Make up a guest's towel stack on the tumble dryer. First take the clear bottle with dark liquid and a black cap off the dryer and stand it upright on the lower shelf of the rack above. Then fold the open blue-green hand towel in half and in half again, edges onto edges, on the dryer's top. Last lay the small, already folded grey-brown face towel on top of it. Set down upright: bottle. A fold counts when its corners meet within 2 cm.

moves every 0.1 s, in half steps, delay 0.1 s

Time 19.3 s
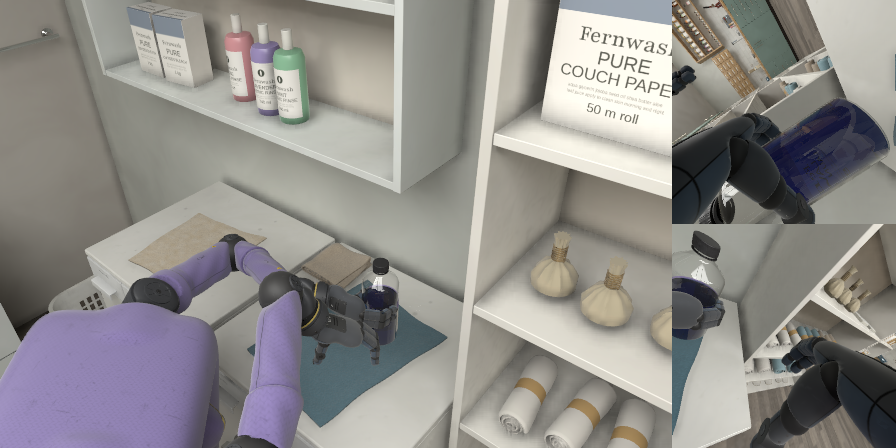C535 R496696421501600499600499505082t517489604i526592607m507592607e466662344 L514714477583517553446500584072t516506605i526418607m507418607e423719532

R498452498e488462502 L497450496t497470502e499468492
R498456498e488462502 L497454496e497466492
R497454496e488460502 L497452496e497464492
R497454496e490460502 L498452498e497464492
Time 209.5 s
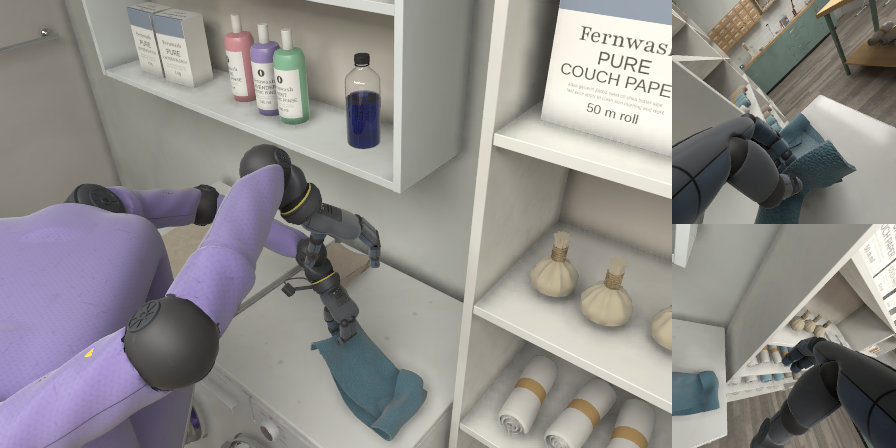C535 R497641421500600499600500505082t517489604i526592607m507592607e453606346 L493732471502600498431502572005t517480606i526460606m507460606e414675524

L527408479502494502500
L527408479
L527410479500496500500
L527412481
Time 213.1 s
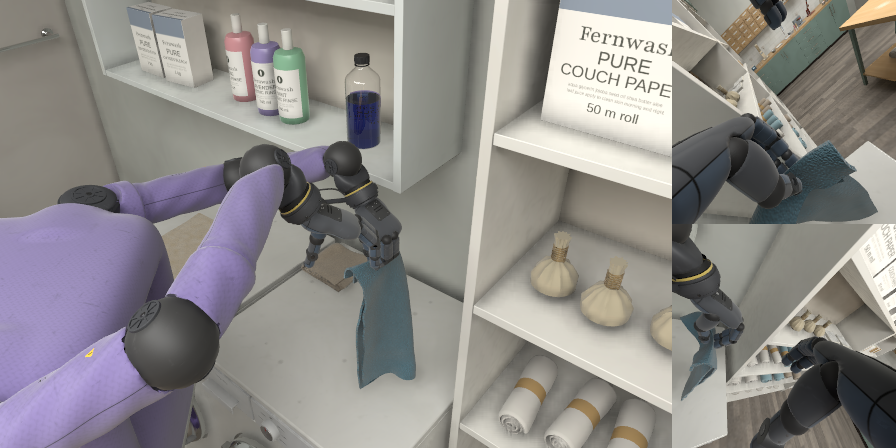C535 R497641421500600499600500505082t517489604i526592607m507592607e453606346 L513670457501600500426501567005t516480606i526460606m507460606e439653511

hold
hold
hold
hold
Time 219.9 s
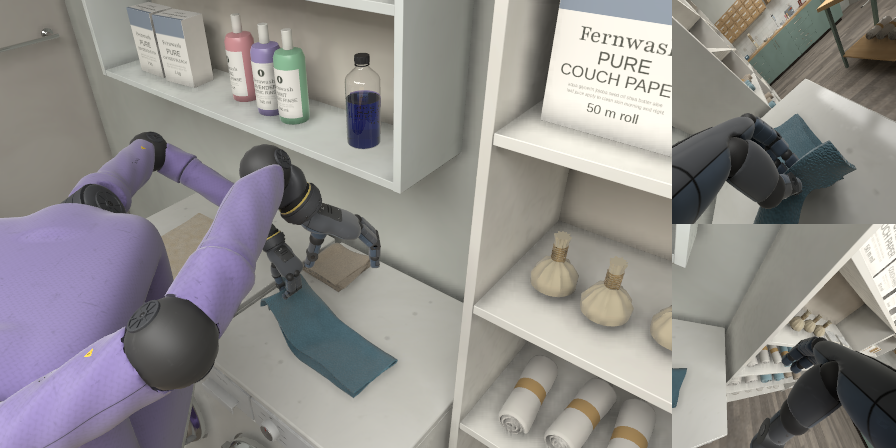C535 R497641421500600499600500505082t517489604i526592607m507592607e453606346 L460730506500600500426500567005t516480606i526460606m507460606e383649540

hold
L516492487500502500500
L535488478500504500500
L543488475500504500500
L541492475500504500500
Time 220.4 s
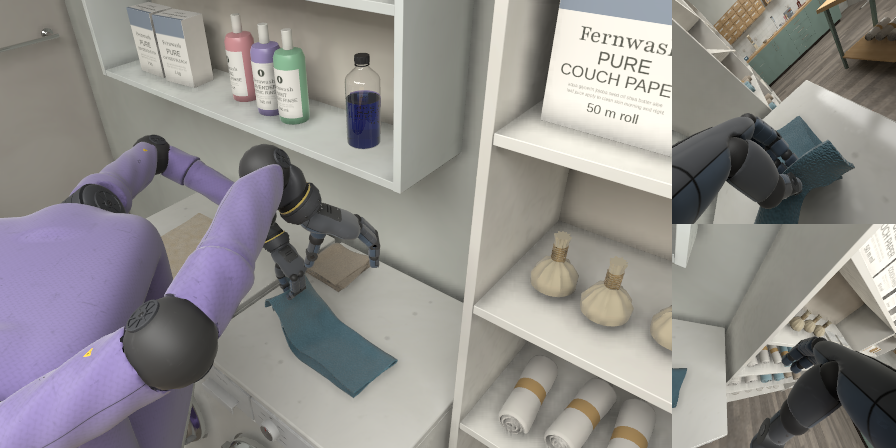C535 R496641421500600499600500505082t517489604i526592607m507592607e453606346 L464729504500600500427500568005t516480606i526460606m507460606e386652539

L537502476
L534514474500504498500e539530488
L528524473
L526528474502502500500
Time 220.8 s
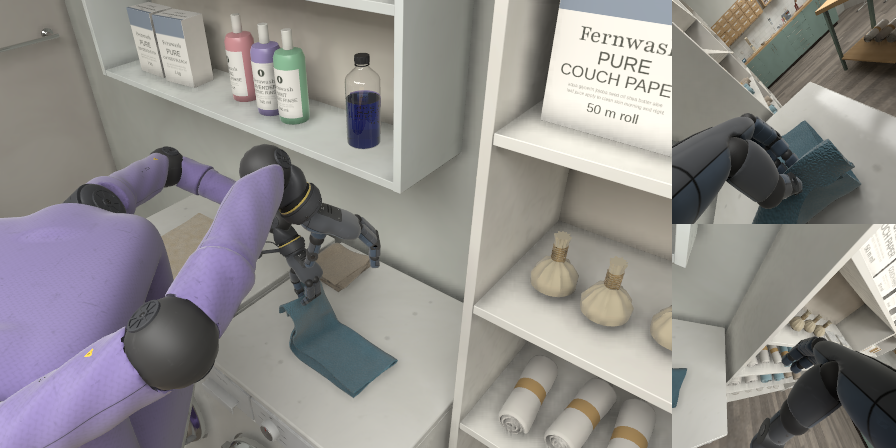C535 R497641421500600499600500505082t517489604i526592607m507592607e453606346 L472731499500600499429500570005t517480606i526460606m507460606e393659537

L524532474502502500500
L525532476
L523532476500502500500
L523530476500504500500
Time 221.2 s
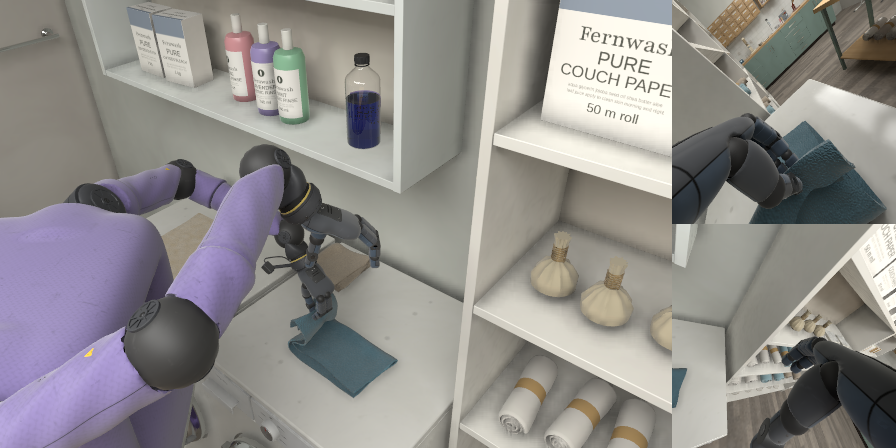C535 R497641421500600499600500505082t517489604i526592607m507592607e453606346 L479738494500600500430500571005t517480606i526460606m507460606e400666533

L523526478
L521526478
L519526479
L519526477
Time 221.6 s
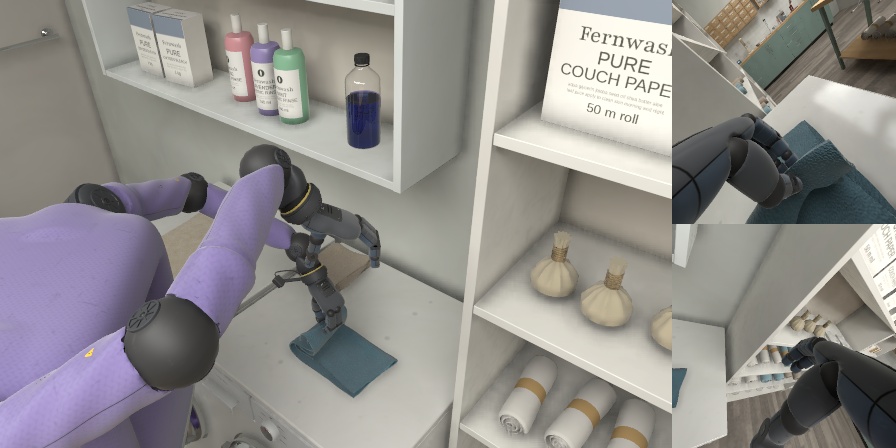C535 R497641421500600499600500505082t517489604i526592607m507592607e453606346 L484745489500600500431500572005t517480606i526460606m507460606e406672529

L519526477500502498500
L521524478
L521524478
L517522479
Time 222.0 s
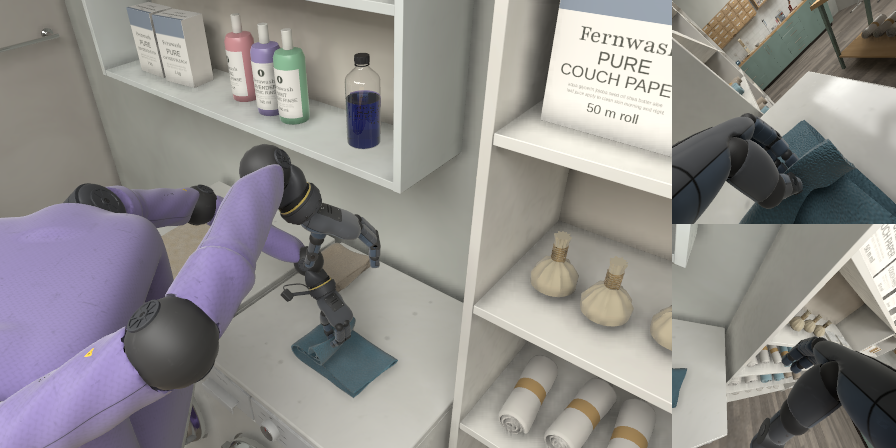C535 R497641421500600499600500505082t517489604i526592607m507592607e453606346 L489752484500600499432501573005t517480606i526460606m507459606e411678524

L510514486
hold
L498496498
hold
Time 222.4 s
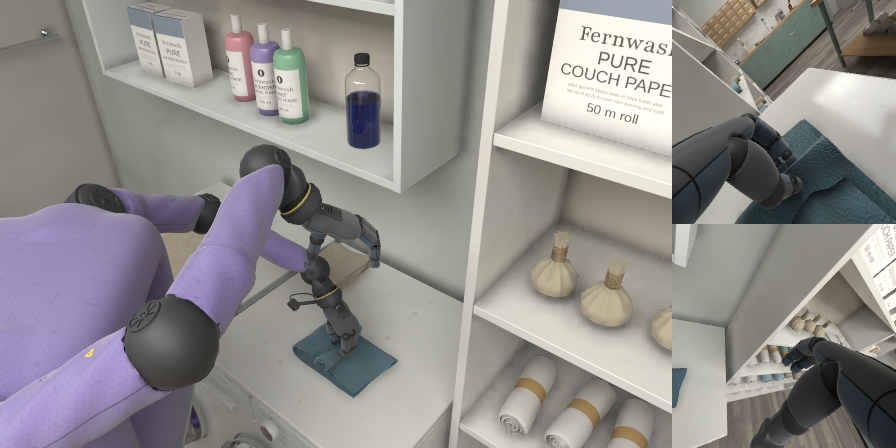C535 R497641421500600499600500505082t517489604i526592607m507592607e453606346 L492756482500600499432501573005t517480606i526459606m507459606e414681520

hold
hold
L506496489
L513494480
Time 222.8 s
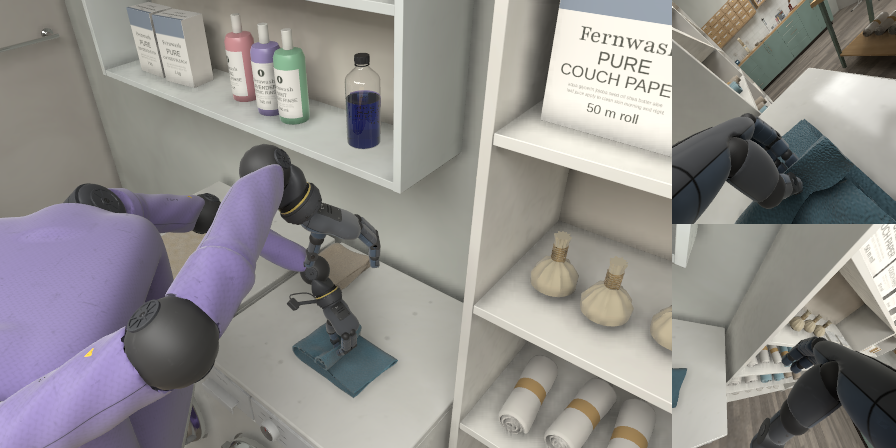C535 R497641421500600499600500505082t517489604i526592607m507592607e453606346 L492755482501600499432501573005t517480606i526460606m507459606e414681520

L517494477
L515496477
hold
L501494494
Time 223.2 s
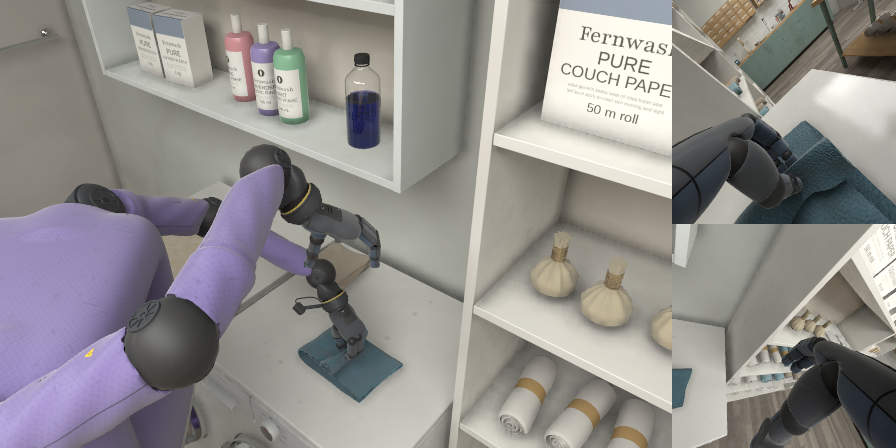C535 R497641421500600499600500505082t517489604i526592607m507592607e453606346 L495755477500600499432501573005t517480606i526460606m507459606e417682518

hold
hold
L483478511
L470458525
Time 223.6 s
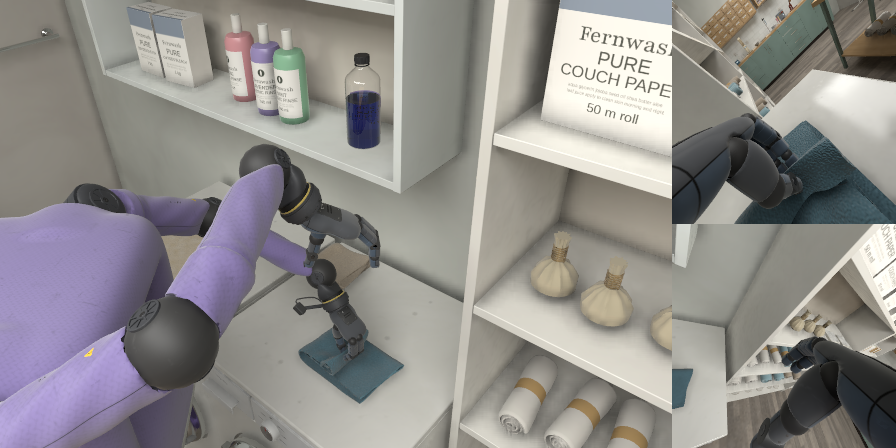C535 R497641421500600499600500505082t517489604i526592607m507592607e453606346 L495754477501600499432501573005t517480606i526460606m507459606e417682517

L462450530
L462450528500502502500e471462537
L464450530e473460533
L466450530
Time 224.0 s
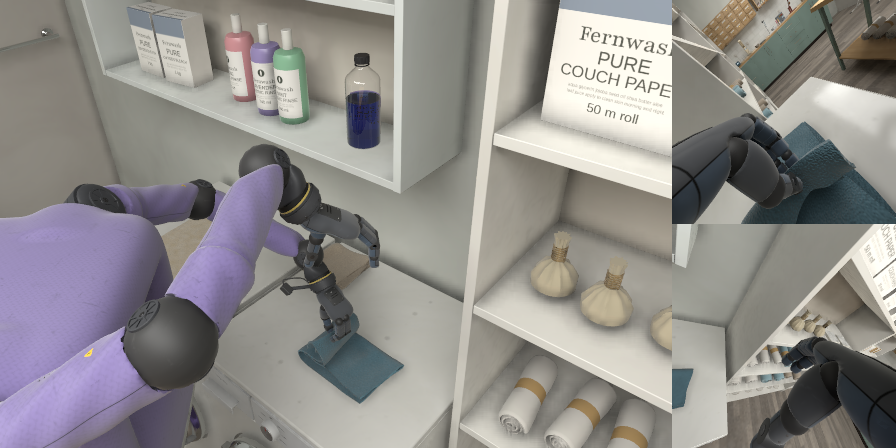C535 R496641421500600499600500505082t517489604i526592607m507592607e453606346 L488744485500600500432500573005t517480606i526460606m507460606e410674526

L464452528500500500500
L464452528
L468452527
L470452525
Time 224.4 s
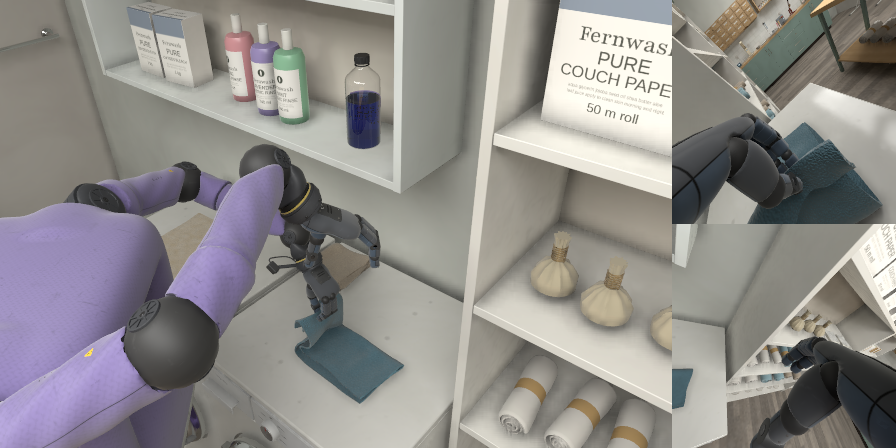C535 R497641421500600499600500505082t517489604i526592607m507592607e453606346 L480734492500600500432500573005t517480606i526460606m507460606e402666533

L477452518
L485456510
L494472503
hold
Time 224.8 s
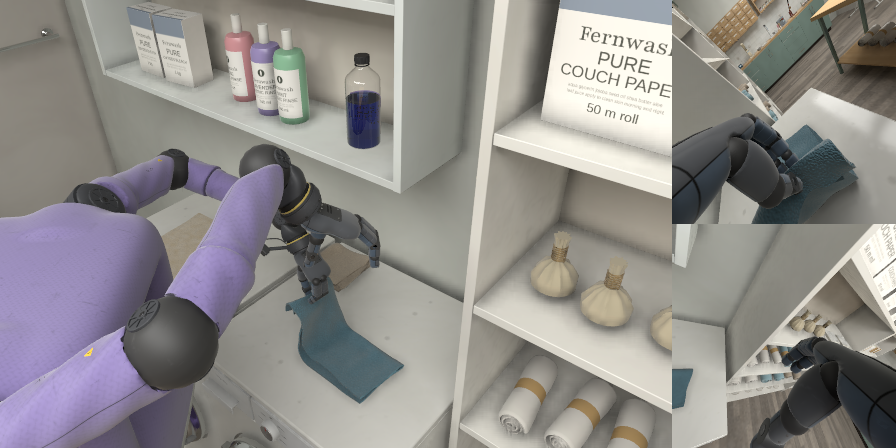C535 R497641421500600499600500505082t517489604i526592607m507592607e453606346 L476725496500600500432501573005t517480606i526460606m507460606e396659536

L498496498
hold
hold
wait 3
L512514484
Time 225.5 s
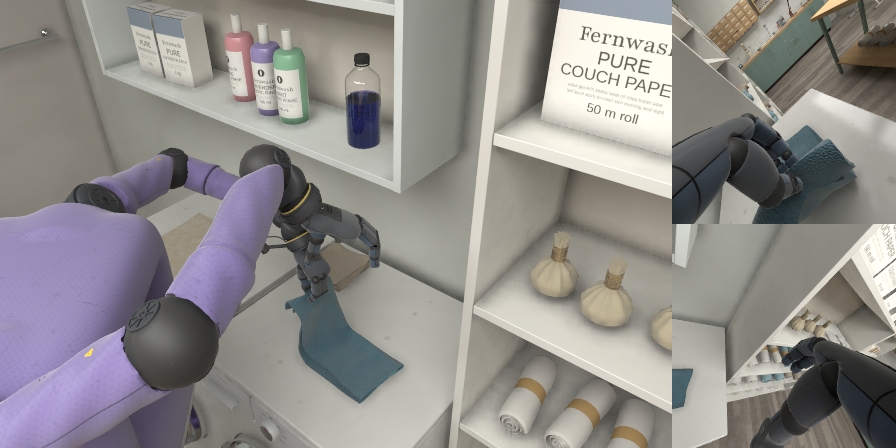C535 R497641421500600499600500505082t517489604i526592607m507592607e453606346 L476724496500600500432500573005t517480606i526460606m507460606e396659536

L526532472
L529538467
L529536467
L528536469
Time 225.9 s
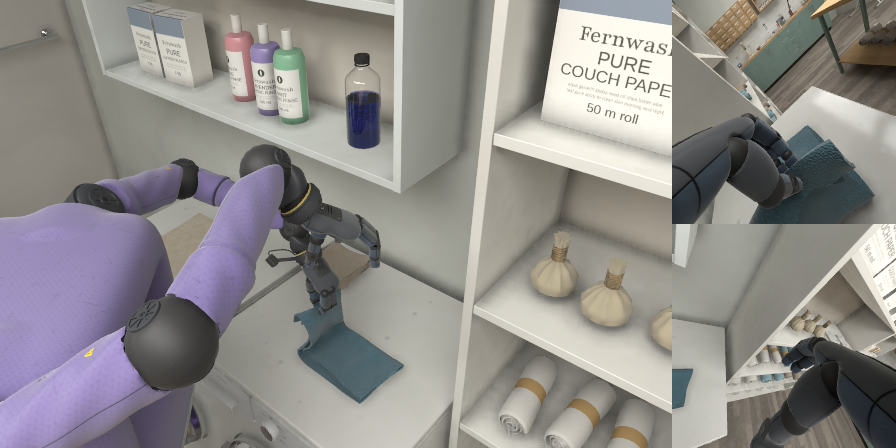C535 R497641421500600499600500505082t517489604i526592607m507592607e453606346 L482732490500600499432500573005t517480606i526460606m507460606e401664533

L526538472
L526538470
L526538470
L526536472
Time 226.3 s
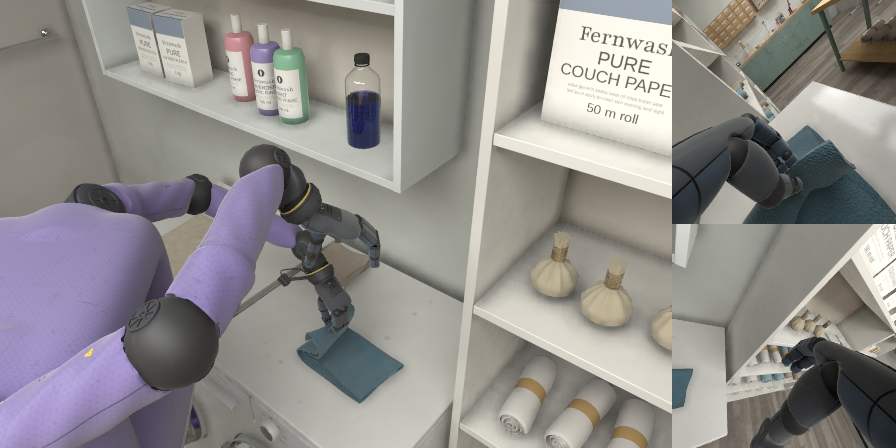C535 R497641421500600499600500505082t517489604i526592607m507592607e453606346 L488741484500600499432500573005t517480606i526460606m507460606e409672528

L524536472e534524470
L524534472
L524532474
L522532474
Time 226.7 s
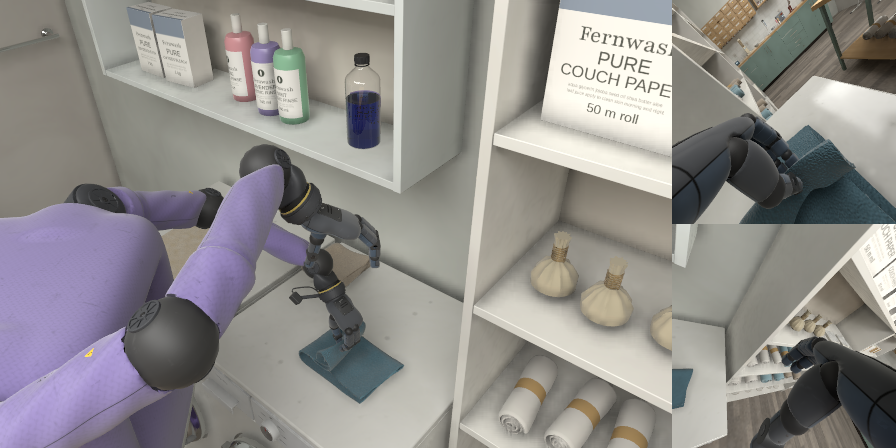C535 R497641421500600499600500505082t517489604i526592607m507592607e453606346 L494749478500600499432500573005t517480606i526460606m507460606e416678521

L521530476
L512516484
hold
hold
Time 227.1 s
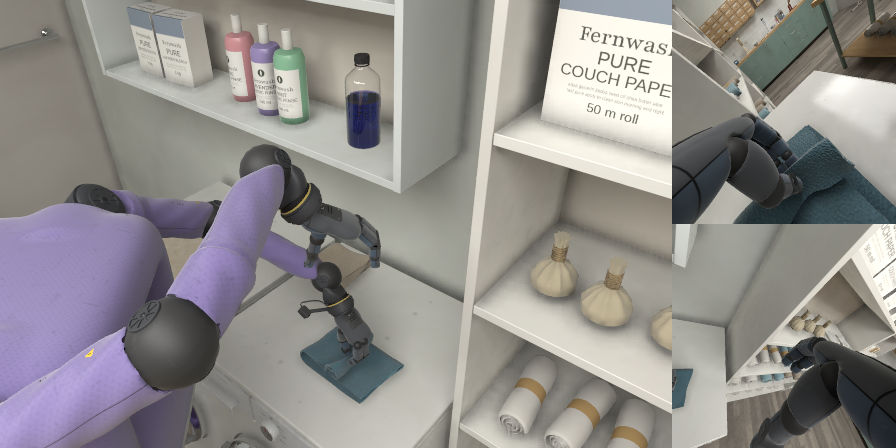C535 R497641421500600499600500505082t517489604i526592607m507592607e453606346 L498755474500600500432500573005t517480606i526460606m507459606e420682515

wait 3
L500496498
hold
hold
L498496498
hold
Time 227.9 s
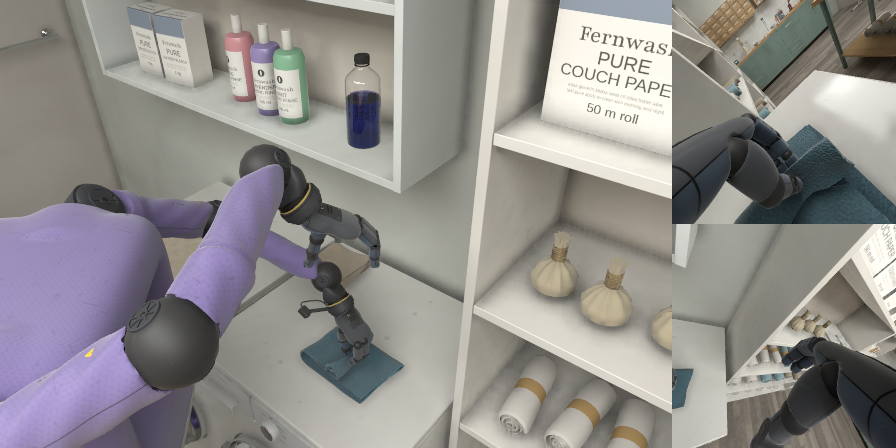C535 R497641421500600499600500505082t517489604i526592607m507592607e453606346 L498755475500600500432500573005t517480606i526460606m507459606e420682515

hold
L498496498t503468488i500516489m500508495
L498494498t501489499i500492500m500486502
Lt500514502i500469503m500466503
Lt500524501i500460501m500457500
Lt500530499i500464498m500462497
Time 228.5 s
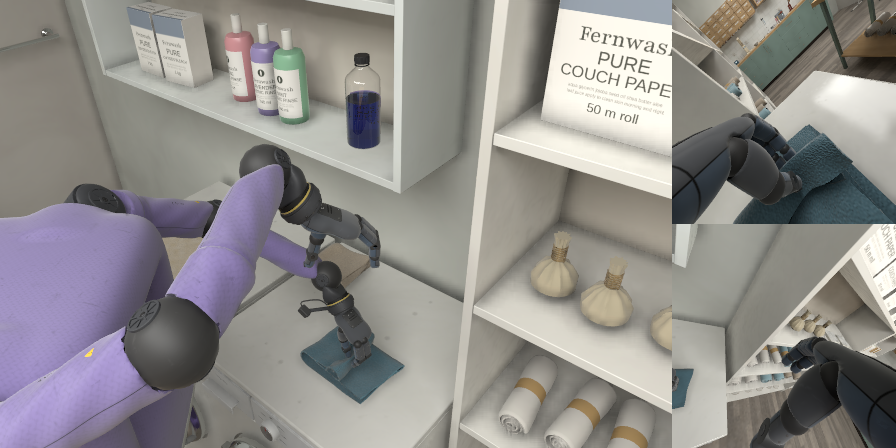C535 R497641421500600499600500505082t517489604i526592607m507592607e453606346 L498754475500600500432500573026t517482607i526441609m507441609e420682515

Lm500480497
Lt500509498i500492498m500492498
hold
hold
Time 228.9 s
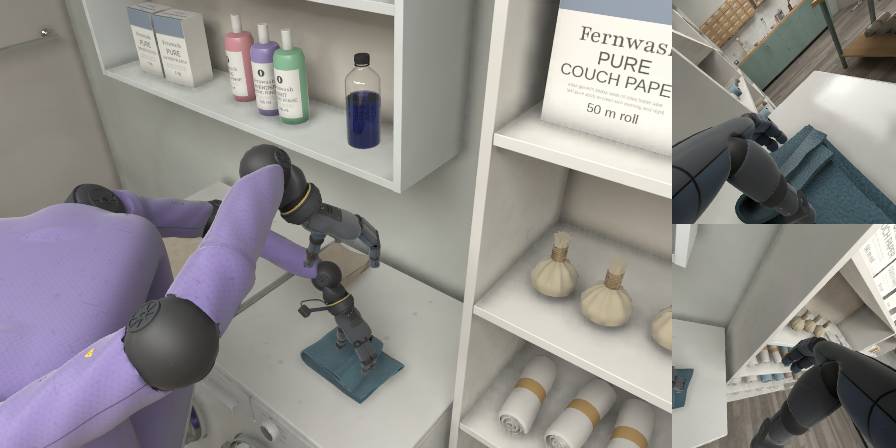C535 R497641421500600499600500505082t517489604i526592607m507592607e453606346 L498754475500600500432500573078t517507606i526413607m507413607e420682515

hold
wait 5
L498496498498500498500t500499500
L498496498488500490500
L496494499480500479500
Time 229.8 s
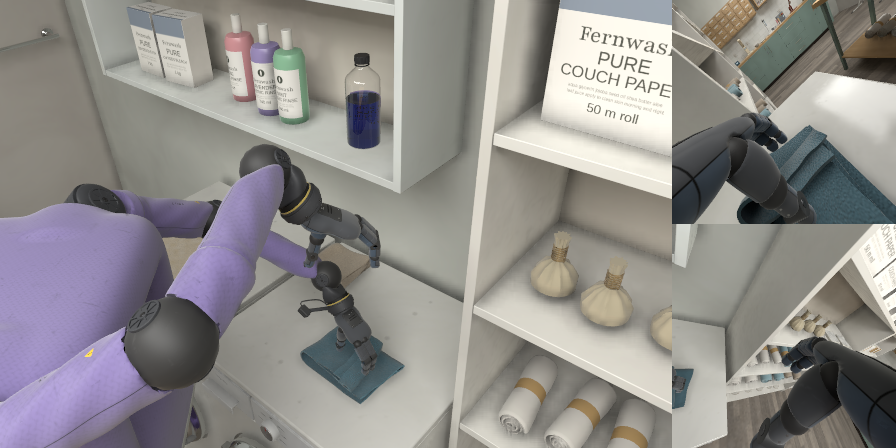C535 R497641421500600499600500505082t517489604i526592607m507592607e453606346 L498754474502600498432503573078t517506606i526413607m507413607e420682515

L494494499476500475500
L496494499474500476500
L501502494479498481500
L506510489486498486500
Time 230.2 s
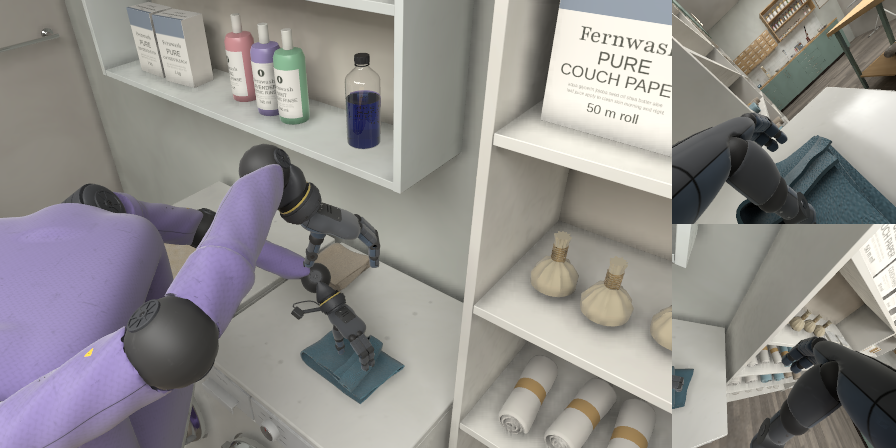C535 R496641421500600499600500505082t517489604i526592607m507592607e453606346 L498754474518596479435528570077t517506605i526413607m507413607e412688516

L513508482493500491500
L519502477
L522498474
L522496474
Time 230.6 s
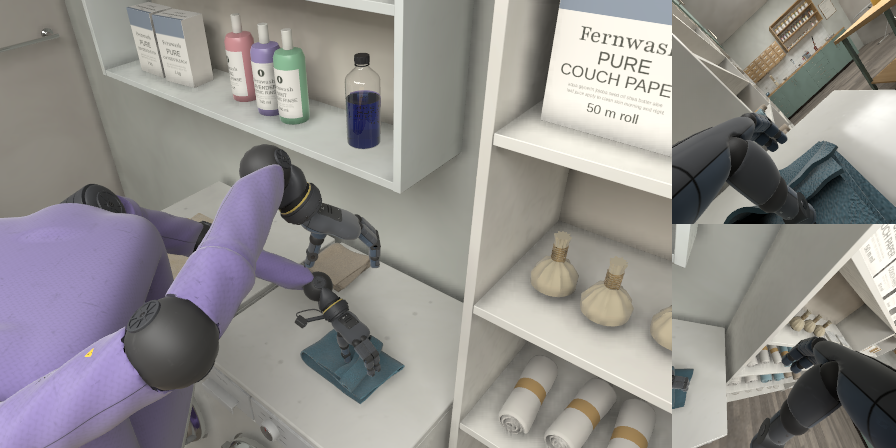C535 R497641421500600499600500505082t517489604i526592607m507592607e453606346 L502756470523594474436535569078t517506605i526413607m507413607e412694511

L522494474
L522494474
L522496474
L520496475
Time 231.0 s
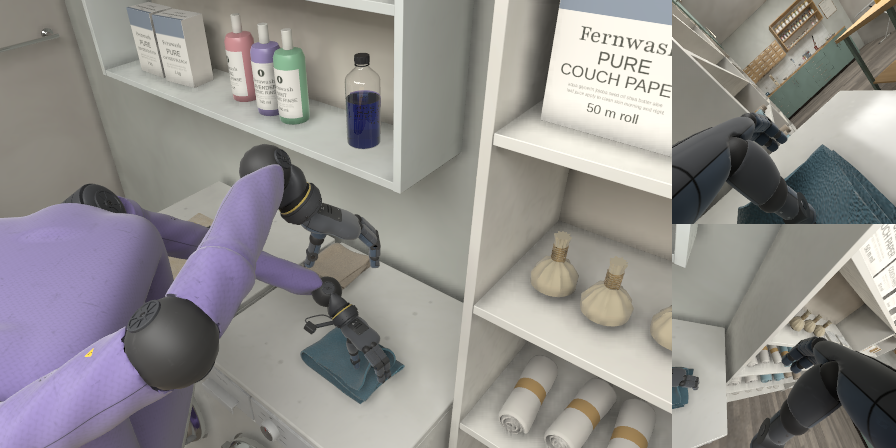C535 R497641421500600499600500505082t517489604i526592607m507592607e453606346 L507756465523594474436535569078t517506605i526413607m507413607e418694506

L512494484
hold
hold
hold
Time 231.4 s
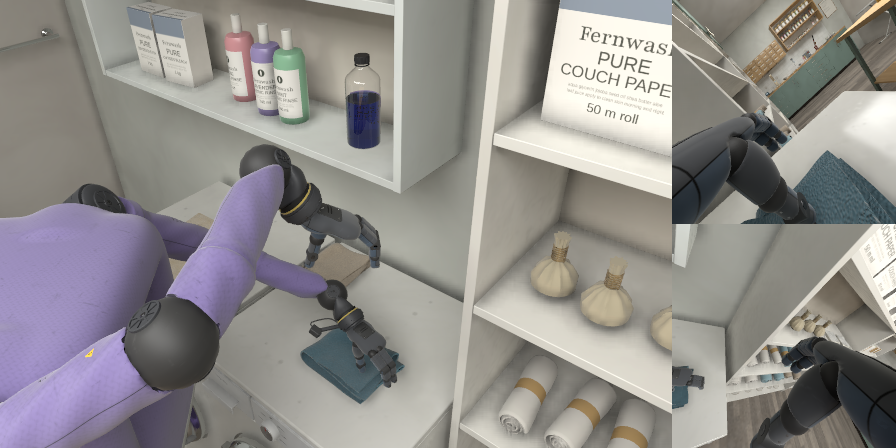C535 R497641421500600499600500505082t517489604i526592607m507592607e453606346 L510755462523594475436534569078t517506605i526413607m507413607e420694503

L495484497505500505500t500493500i500506500m500506500e508478515
L491474493512500510500t500487500i500512500m500512500
L484482490519498517500t500488500i500512500m500512500
L480496487522498523500t500489500i500512500m500512500
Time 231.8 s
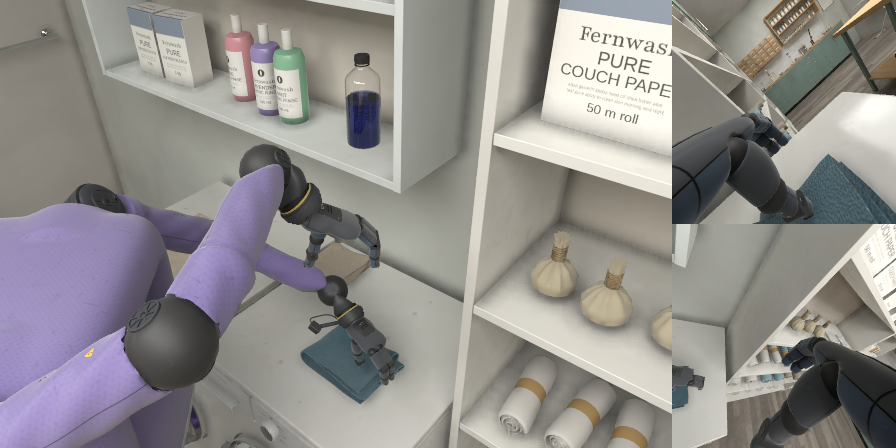C535 R497641421500600499600500505082t517489604i526592607m507592607e453606346 L509753462518596481434527570062t517498606i526420607m507420607e422690507

L480500487524498525500t500487500i500512500m500512500
L478500487524498525500t500488500i500512500m500512500
L478500487524498525500t500495500i500502500m500501500
L480502489524498523500t501486498i500509498m500504499
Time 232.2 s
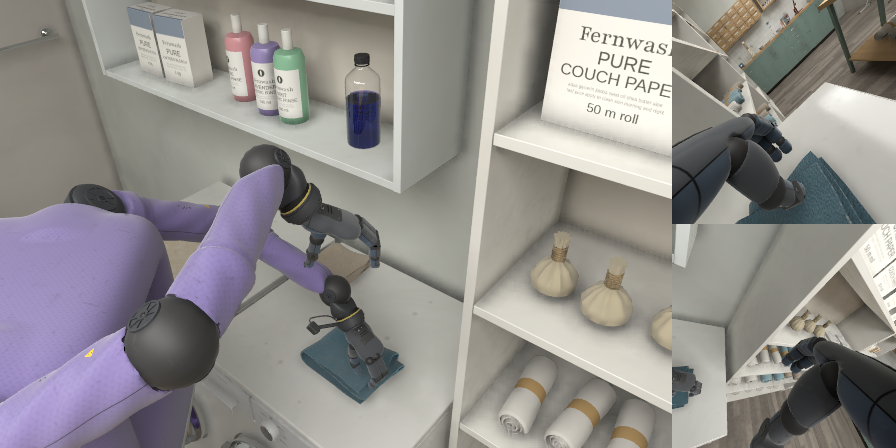C535 R497641421500600499600500505082t517489604i526592607m507592607e453606346 L504753460500600499430501572035t517485606i526434607m507434607e428681509

L489500492516498514500t500498500i500503500m500503500
Lt500491498i500510498m500506499
L496496499500500502500t499503500i500501500m500502500
L498496498
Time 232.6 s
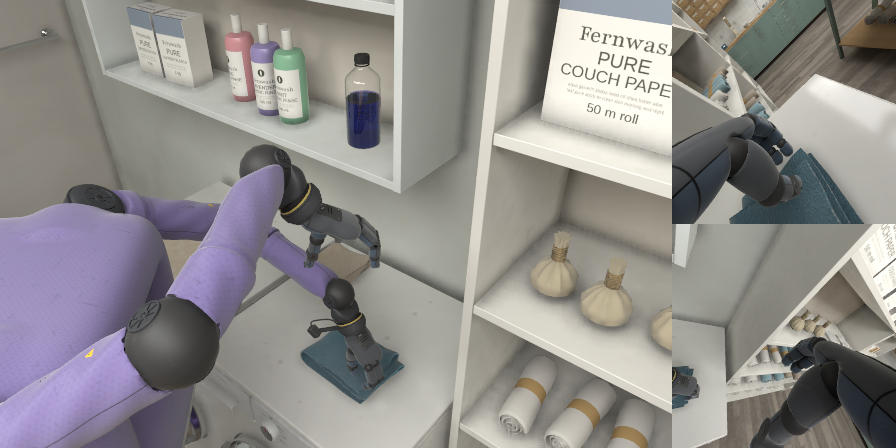C535 R497641421500600499600500505082t517489604i526592607m507592607e453606346 L502754460492599509430488570023t517477605i526439606m507439606e432679507

hold
L497498496
L497506496t500501501
L497516496
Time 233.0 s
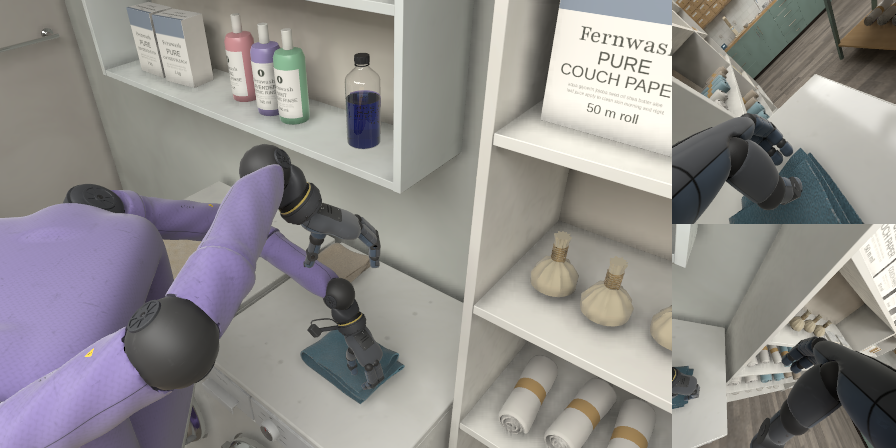C535 R497641421500600499600500505082t517489604i526592607m507592607e453606346 L502754460492599508430488570027t517481605i526438606m507438606e432679507

L498520498
L498522498
L498520498
L497518496
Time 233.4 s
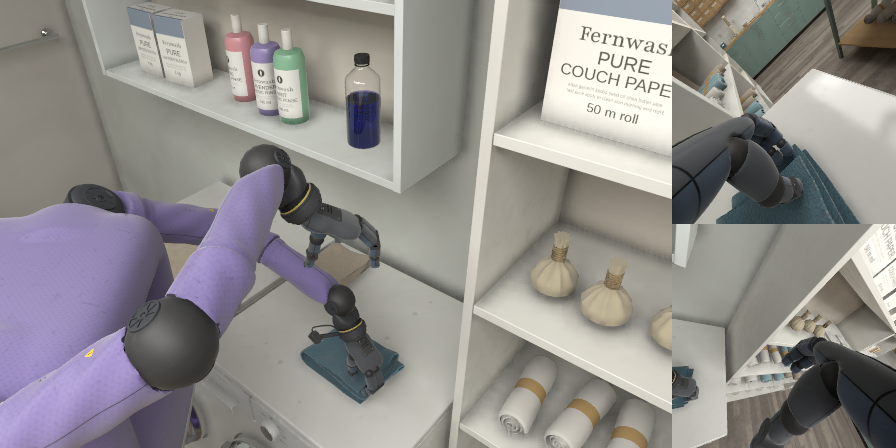C535 R497641421500600499600500505082t517489604i526592607m507592607e453606346 L502759460491599508430488571027t516481606i526438606m507438606e432681504

L498510498
L498502498
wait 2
Lt502486500
hold
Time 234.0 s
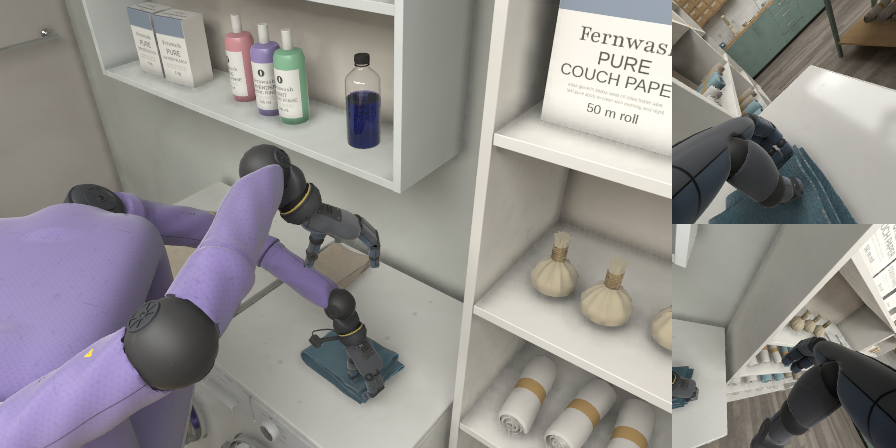C535 R497641421500600499600500505082t517489604i526592607m507592607e453606346 L502761459491599508430488571028t516481606i526438606m507438606e432683503

hold
hold
hold
hold
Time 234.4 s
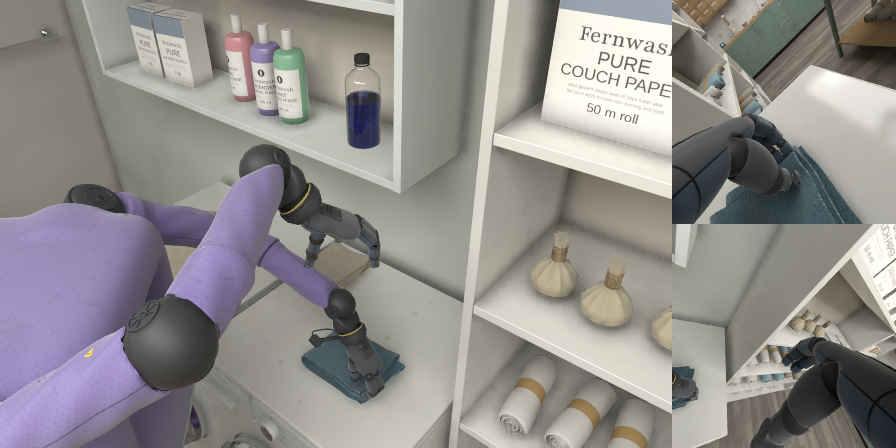C535 R497641421500600499600500505082t517489604i526592607m507592607e453606346 L502761460491599509430488571018t518471607i526438606m507438606e432683503

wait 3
L498484498
L496466499500498498500
L493454505495496495500e491476532
L488450512493492491500
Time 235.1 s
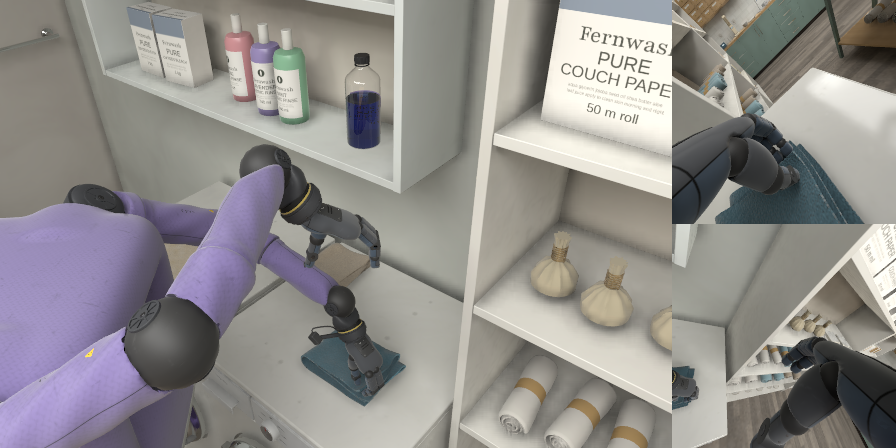C535 R497641421500600499600500505082t517489604i526592607m507592607e453606346 L502758460492599508430488570015t518469606i526438606m507438606e432681505

L485446519490490489500
L483450519488488490500
L488468512493492493500
hold
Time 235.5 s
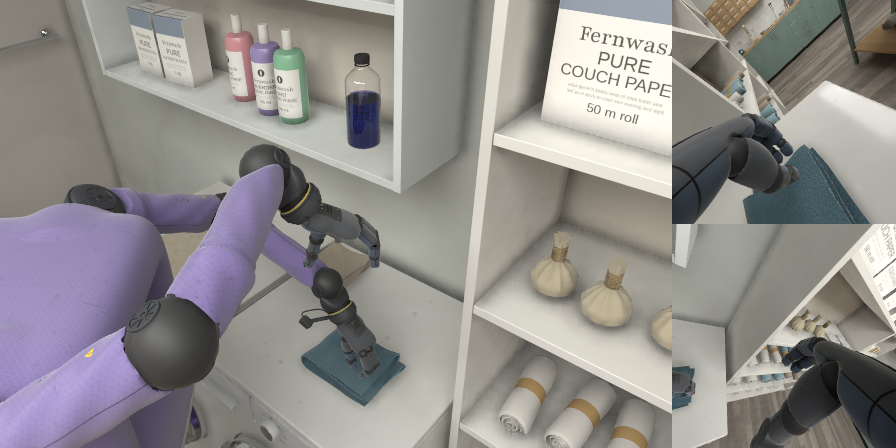C535 R496641421500600499600500505082t517489604i526592607m507592607e453606346 L500748463499600501424499565014t518468606i526438606m507438606e425676515

hold
hold
L526502512505506503500t498511499i500501500
L553508528509510507500t498515499i500499500m500499500
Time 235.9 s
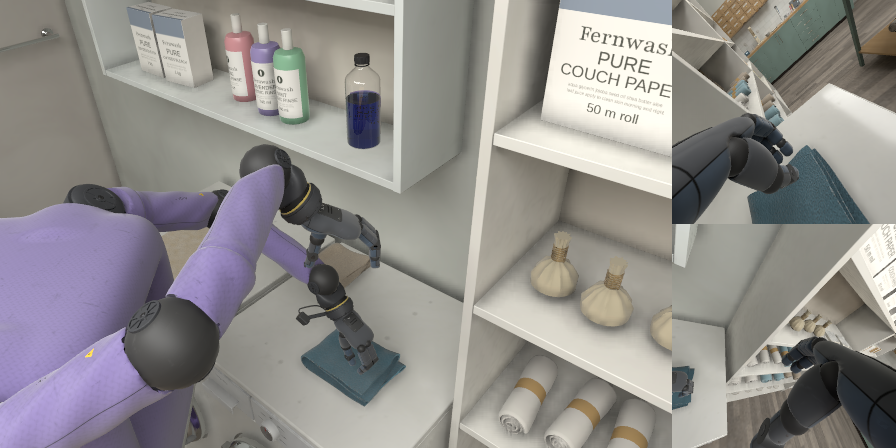C535 R497641421500600499600500505082t517489604i526592607m507592607e453606346 L500747464500600500424500564014t518468606i526438606m507438606e424676516

L566510530509512509500
L563508528509512509500t499508500
L548506523507510507500
L535504519507508505500
